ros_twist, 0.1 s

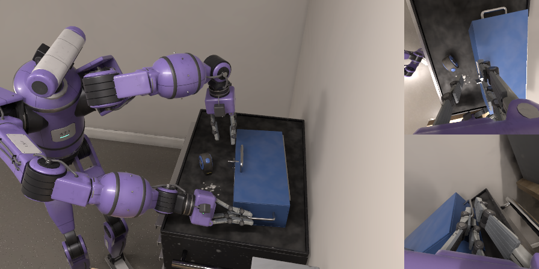R 725 329 1041, 58 78 -26, 35 -52 -78, 3. L 477 434 1150, 9 10 -99, 64 76 13, 42. Camera 1258 -191 1955, -64 44 -63, 56 83 0

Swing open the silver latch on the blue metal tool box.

right_twist: {linear: {x: -0.009, y: -0.013, z: 0.000}, angular: {x: 0.00, y: 0.00, z: 0.00}}
right_gripper: {position: 0.000}
left_twist: {linear: {x: 0.000, y: 0.001, z: 0.000}, angular: {x: 0.00, y: 0.00, z: 0.00}}
left_gripper: {position: 0.042}
